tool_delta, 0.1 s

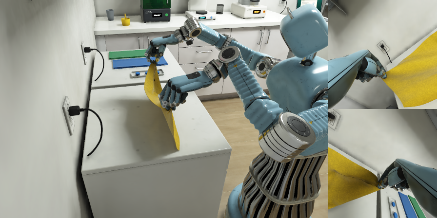R -53 420 1087, -15 99 0, -99 -15 0, 0, tips 16 76 127, 19 91 127, 7 71 69, -10 64 58, -22 63 51. L 24 421 669, -16 99 -3, 97 16 20, 0, tips 16 -81 126, 19 -95 128, 6 -68 79, -10 -65 58, -22 -63 51. Camera 600, 0 54 84, 100 0 0

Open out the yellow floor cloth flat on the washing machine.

R492477468497500497500t501509497i500493498m500498499r500500500l501500501 L486530465503499500501t501487495i501512496m501501496r500500500l501500500
